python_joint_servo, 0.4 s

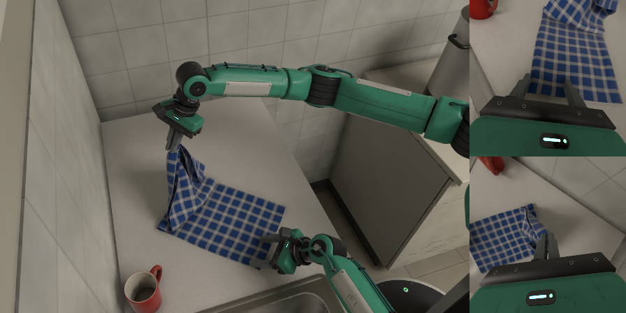R joints 83 50 -60 56 76 -84 -39, 779 -537 223, 38 8 -92, 62 -76 19, 4. L joints 70 -3 -94 82 25 -52 62, 612 -265 28, 59 -52 -62, -67 -74 -2, 70. Torso joints 694. Camera 835 175 973, -21 -63 -75, -95 31 1
right.servo_j([1.441, 0.876, -1.055, 0.984, 1.325, -1.469, -0.674])
right.gripper.move(0.004)
left.servo_j([1.217, -0.048, -1.648, 1.428, 0.439, -0.903, 1.083])
left.gripper.move(0.070)
torso.move(0.694)

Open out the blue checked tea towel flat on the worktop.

right.servo_j([1.441, 0.875, -1.055, 0.984, 1.326, -1.469, -0.676])
right.gripper.move(0.000)
left.gripper.move(0.050)
